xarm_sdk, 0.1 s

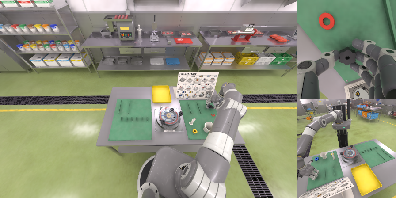R 795 -177 35, 0 0 -100, 11 99 0, 32, tips 0 -27 175, 30 20 177, 0 28 178, -30 21 177. Base. Camera 8 187 911, 55 25 -80, 41 -91 0
arm.set_servo_cartesian([794.8, -177.4, 35.4, 180.0, -0.2, 173.7])
arm.set_gripper_position(178)
arm.move_thumb(0.0, -26.7, 175.3)
arm.move_index(30.3, 20.5, 176.8)
arm.move_middle(0.0, 28.4, 178.4)
arm.move_ring(-30.3, 20.7, 176.8)
base.move(0.0, 0.0, 0.0)

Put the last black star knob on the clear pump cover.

arm.set_servo_cartesian([795.3, -178.1, 47.1, 180.0, -0.2, 173.7])
arm.set_gripper_position(96)
arm.move_thumb(0.0, -20.4, 173.6)
arm.move_index(30.3, 20.3, 176.9)
arm.move_middle(0.0, 18.3, 176.4)
arm.move_ring(-30.3, 19.7, 176.8)
